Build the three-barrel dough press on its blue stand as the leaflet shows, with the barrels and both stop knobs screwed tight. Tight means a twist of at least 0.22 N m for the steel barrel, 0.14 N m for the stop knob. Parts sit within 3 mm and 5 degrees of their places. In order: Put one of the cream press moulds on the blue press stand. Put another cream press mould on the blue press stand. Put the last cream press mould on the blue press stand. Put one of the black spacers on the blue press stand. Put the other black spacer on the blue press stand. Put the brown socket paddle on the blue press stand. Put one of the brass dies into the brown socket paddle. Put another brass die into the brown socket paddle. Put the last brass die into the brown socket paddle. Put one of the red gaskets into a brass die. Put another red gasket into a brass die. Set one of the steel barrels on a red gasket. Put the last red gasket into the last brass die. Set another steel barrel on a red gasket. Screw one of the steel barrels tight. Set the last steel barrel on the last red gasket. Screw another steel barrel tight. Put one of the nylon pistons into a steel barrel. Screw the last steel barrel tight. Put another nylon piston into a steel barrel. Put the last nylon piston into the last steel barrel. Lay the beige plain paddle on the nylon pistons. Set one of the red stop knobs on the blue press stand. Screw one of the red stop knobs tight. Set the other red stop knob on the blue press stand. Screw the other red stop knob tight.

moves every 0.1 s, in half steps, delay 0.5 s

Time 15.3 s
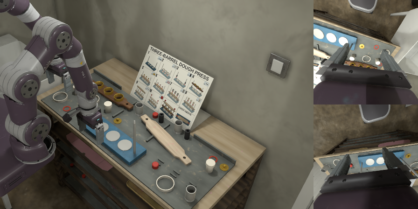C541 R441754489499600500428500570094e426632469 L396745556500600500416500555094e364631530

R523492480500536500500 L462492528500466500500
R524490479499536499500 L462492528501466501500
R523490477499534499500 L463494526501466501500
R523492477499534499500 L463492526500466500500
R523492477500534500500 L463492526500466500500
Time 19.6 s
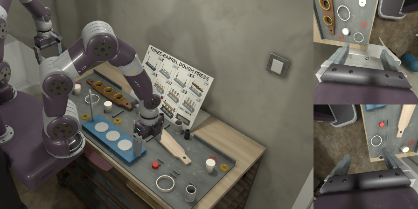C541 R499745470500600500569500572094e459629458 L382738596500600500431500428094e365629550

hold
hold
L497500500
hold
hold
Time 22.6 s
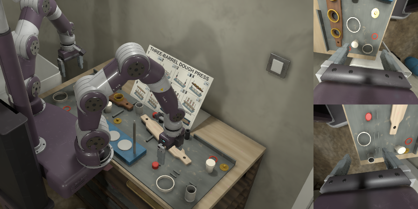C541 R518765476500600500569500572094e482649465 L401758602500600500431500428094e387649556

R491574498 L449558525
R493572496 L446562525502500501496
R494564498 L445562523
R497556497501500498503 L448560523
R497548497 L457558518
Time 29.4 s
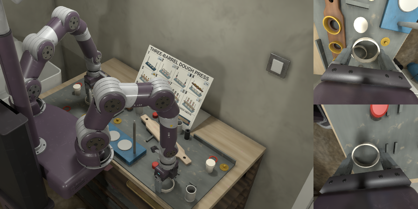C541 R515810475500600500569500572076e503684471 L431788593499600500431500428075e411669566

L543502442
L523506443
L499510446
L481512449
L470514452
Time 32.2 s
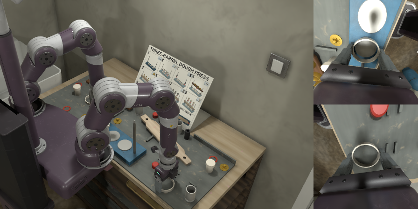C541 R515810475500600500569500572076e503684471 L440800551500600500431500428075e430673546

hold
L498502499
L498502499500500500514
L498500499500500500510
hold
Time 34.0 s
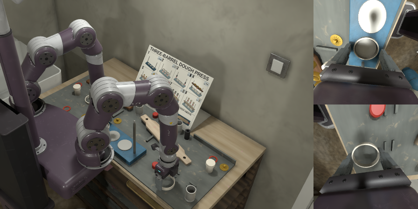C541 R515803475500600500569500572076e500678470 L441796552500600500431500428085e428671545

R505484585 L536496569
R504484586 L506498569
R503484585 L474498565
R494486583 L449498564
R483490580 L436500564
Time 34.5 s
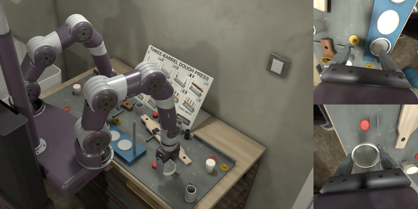C541 R517793489500600500569500572076e494670477 L453789565500600499431499428085e427669548

R467492574 L432502563
R453494568 L432502563
R442498563 L432500560
R434500560 L433502558
R431500557 L441508555
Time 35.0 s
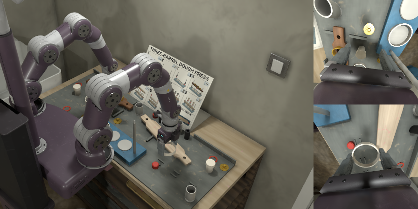C541 R516790511500600499569500572076e490671489 L446789583500600499431500428085e421671559

R430500558 L451516547
R433502558 L461524538
R435502552 L471532530
R437504538 L480536523
R440504519 L485534517
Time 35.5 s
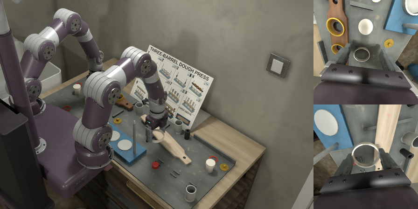C541 R503789527500600500569500572076e483671497 L430790598500600499431500428085e412672567

R447508496 L489528512
R452510479 L492522506
R457512465 L495514503
R462514459 L496508502
R469514459
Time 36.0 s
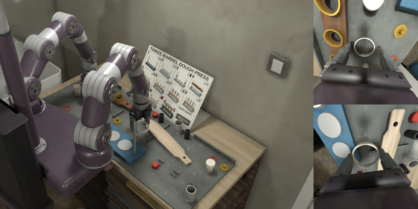C541 R484790540500600500569500572076e470673506 L422799608500600499431499428085e406681577

R475514462
R479512466
R481510470
R486512474
R493512478
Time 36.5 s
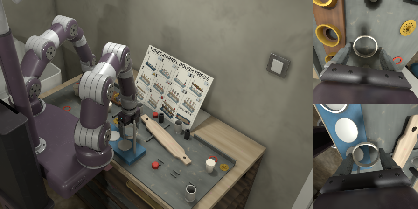C541 R473793532500600501569499572076e465672505 L420803610500600499431500428085e406685579

R500512484
R504512490
R502510494
R501506496
hold
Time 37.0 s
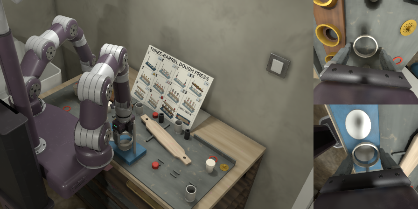C541 R469797525500600500569500572076e463673504 L420803610500600500431500428085e406685578

hold
hold
hold
hold
L501498498
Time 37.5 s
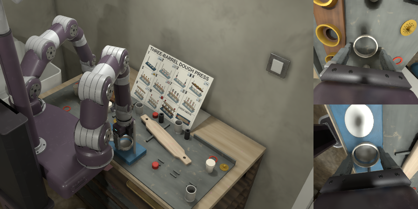C541 R469800523500600500569500572076e464675505 L420803610500600500431500428085e406685578

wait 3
R501500498 L500500497
R500504500 L500504497
R498508499 L500510497
R498510499 L501514498
R500508497 L501516498
R500506497 L500516497
R500504497 L500514497
R500502497 L500510497
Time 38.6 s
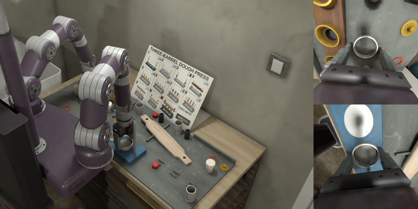C541 R469801524500600500569500572076e464676506 L420805610500600500431500428085e406686579

L500506497
hold
hold
R498500499500500500514 L500498497500500500487
R498500499500500500509
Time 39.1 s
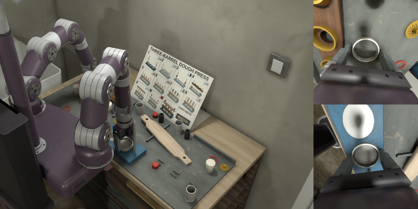C541 R470803524500600500569500572076e465678507 L421809610500600500431500428085e407690580

hold
hold
L498498499501500498496
hold
hold
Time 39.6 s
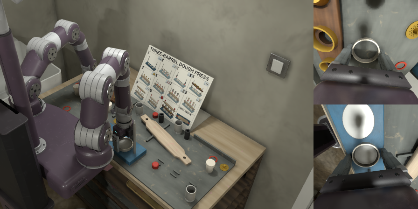C541 R469803524500600500569500572090e465678507 L421810609500600499431500428076e407690580

R501498498
L501498498
hold
hold
R500490497 L500494497
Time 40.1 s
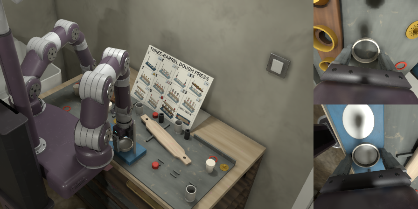C541 R469803524500600500569500572085e464678507 L420810609500600500431500428076e406690580

R500480497 L500488497
R499466502 L500480497
R501454511 L500472497
R512450526 L502464494
R525452541 L507458492
R542464558 L512456486
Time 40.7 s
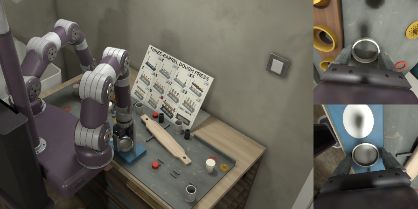C541 R470801524500600500569500572085e464676506 L421809609501600500431500428076e406689580

R557476566500498500503 L516454479499500502500
R569482558500496500500 L521458473
R575484539501490498489 L525460469
R583482509505482497500 L530466463
R589480480507474495490 L534472461
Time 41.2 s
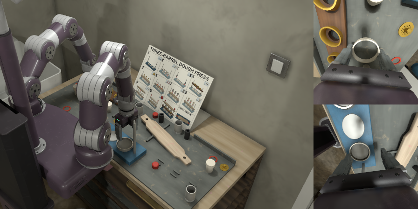C541 R473790531500600500569500572085e464669503 L421800608501600500431501428076e406683577

R595478464505470494500 L538480459
R594480460504468493493 L538486459
R592482461504468490500 L540492458
R587484465504468490496 L540498458
R571488474505468488500 L541498456
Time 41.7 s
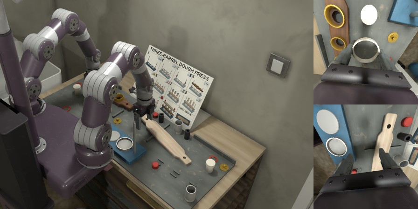C541 R496784540500600502559498581069e476670503 L429790600500600500431500428076e410673569

R552496487506468484497 L541498456
R534502498507470483500 L541498456
R522506506509470481500 L540498458
R518508510510470480500 L540498458
R516510512511472478495 L540498458
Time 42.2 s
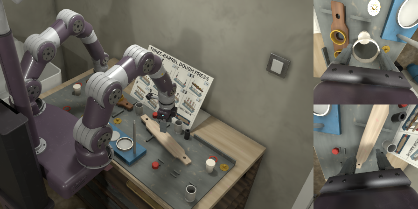C541 R518780532505600507535492593058e485669496 L440788590500600500431500428076e416671563

R518508510510472477500 L540500458
R518508510507472477497 L538500456
R516508509507472477500e497518495 L531500455e513502488
R518508510507472477500e486530482 L524500455e512500489
R516506509506472476500 L515502452
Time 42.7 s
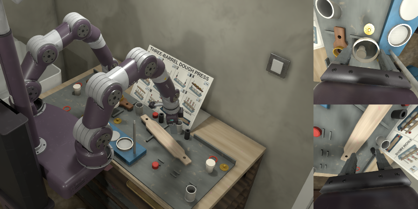C541 R527782534519596520502480598050e487670493 L452788577500600500431500428076e425671554

R516506509504472474495 L508504448
R518506510503474473500 L497506446
R516508509503476473497 L489508445
R512504508501478477500 L487506451
R512504505500482479500 L487506460
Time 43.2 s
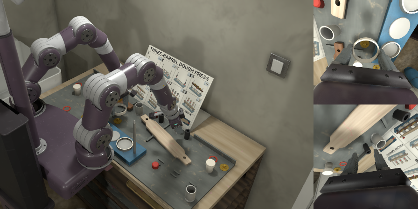C541 R532785537533589532471477593047e486676491 L461789565500600500431500428076e430671547

R512504505499484480500 L488506463
R512504505497482479500 L486510458
R509506505497482479497 L487512457
R509510505499486480507 L487512460
R507514504498488485500 L489514464
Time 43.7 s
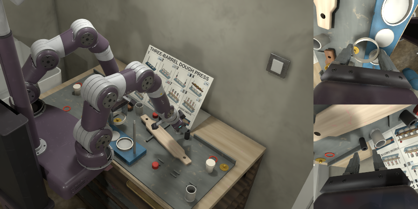C541 R536787539542581542448484584039e485681490 L460790553500600500431500428076e432670541

R503520503499490489500 L491518474
R502524501499494492500 L493518481
R500524500 L493516486
R497522500 L494514489
R496518499 L495510493
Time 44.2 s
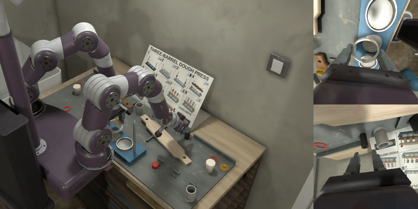C541 R540790541550573547433498575036e487687491 L456794541500600500431500428076e435671534

R497510500 L495506496
R497504500
hold
hold
hold
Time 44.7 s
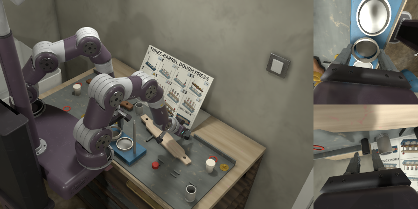C541 R541797541551571548431500573036e489693492 L455799538500600500431500428076e437674532

hold
hold
R497496500 L496498502
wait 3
R499500502 L498500499
R502502504 L498502499
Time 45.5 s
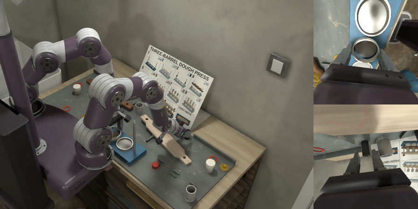C541 R540798541551571548431500573036e489694493 L455799537500600500431500428076e437675532

R505508507 L497506497
R509514508 L497508497
R511516512 L497508497
R511514512 L497508500
R508512509 L497506500
R506508505 L497504500
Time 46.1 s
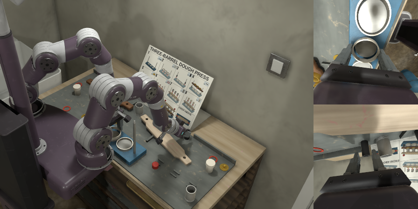C541 R541798542551571548431500573036e489695493 L455800538500600500431500428076e437675532

R503504505 L498502499
R502500504 L498502499
hold
hold
R498498499500500500484 L497498500500500500514
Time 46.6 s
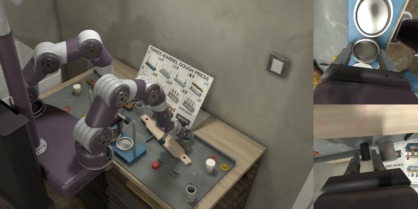C541 R544803545551571548431500573036e491700495 L455802537500600500431500428076e439677532

L497498500500500500509
hold
hold
hold
R497498500500500500495
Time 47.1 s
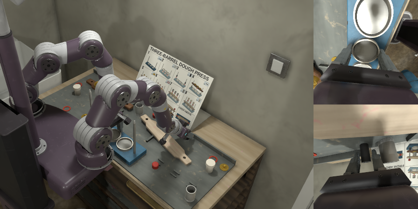C541 R545804545551571548431500573036e492701495 L455803537500600500431500428076e439677532

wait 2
R496490499 L497490500
R494480498 L497480500
R494462495 L499466502
R492446493500498500500 L503454505500500500503
R488430489500492500500 L515446519500506500500
R485420484500488500500 L528446535500512500490
R479414479500484500500 L542456553500520500500
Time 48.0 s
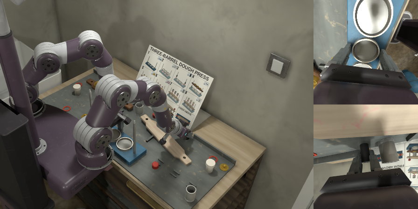C541 R545803545551571548431500573025e491699495 L455801537500600500431500428085e438676532

R474412475500480500500 L551468566501528498487
R473412473500478500500 L554476566503532497500
R471414475500476500500 L549482554504534495497
R464422474500474500500 L539490534507534492500
R457430473499472502500 L533496521509532487500
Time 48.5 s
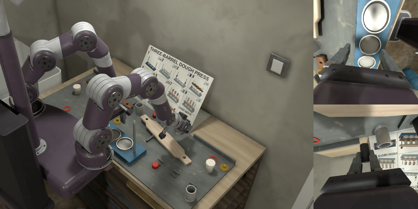C541 R542788543549571551428500569025e488687490 L458790542500600500428500431082e433668533

R447442475500468503500 L528498514509532484500
R439452478502464501500 L526498510510532485495
R433460479500464500500 L526500510512532486500
R432462477499462502500 L526500510512532486497
R432462477500462503500 L526498510512532486500
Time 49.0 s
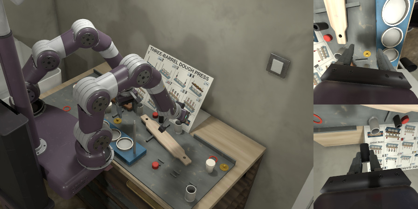C541 R533764535536571561414501551025e481662477 L473784557504600502409505458066e433670539

R433464476502462501500 L526496510513532488500
R435466477500464500500 L526496507513530488500
R438468477499466502500 L526496507513530488495
R441470480499466502500 L526496510516532488500
R445474481502468501500 L526498510518532489500
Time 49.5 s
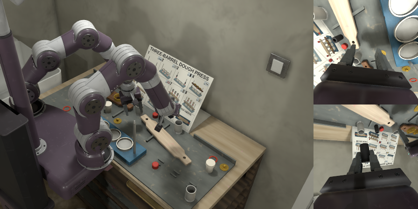C541 R517751528515571569402500521025e475651469 L481784560519598508403520489058e434671539

R445480481502472501500 L526498510516530490500
R445488481500476500500e491484495 L526496510518530492495e501506498
R448494481500478500500 L526496510519530490500
R452500482500480500500 L526496510519530490497
R456504483499484502500 L523498510521530492500
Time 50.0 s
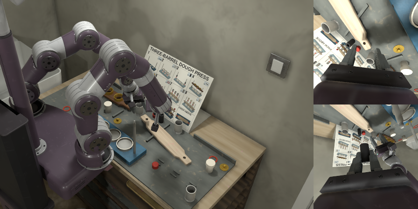C541 R501743522493571570401500489025e469645464 L488784563532594514407529521053e435672539

R459506486499486502500 L523496510522530493500
R465506488500488500500 L525496508524530494500
R471506491500488500500 L525496508522530496495
R478506491500492500500 L523500507522528496500
R486508495500496500500e498502499 L522504509521526494500e514514505
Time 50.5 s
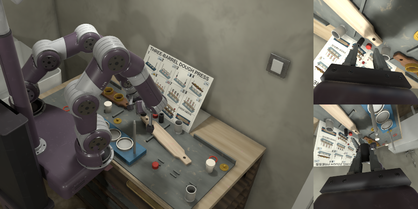C541 R488741517479571567405500470025e466642462 L496784565544588519420529552045e436675540

R491506498 L517512507521524494500
R496506499 L514522505521520494497
L510532504518518495500
L509536502515516495500
L506534502514512496500
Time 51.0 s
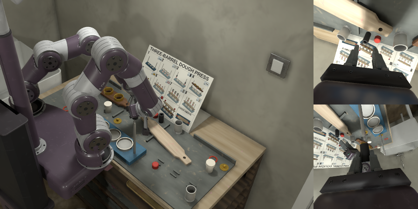C541 R481743515472571565408500461025e465643462 L503784568553582523437520575040e437678540

L503528503512510495500
L502522501510508495500
L502518501508506497503
L502512501507504498500
L500506500
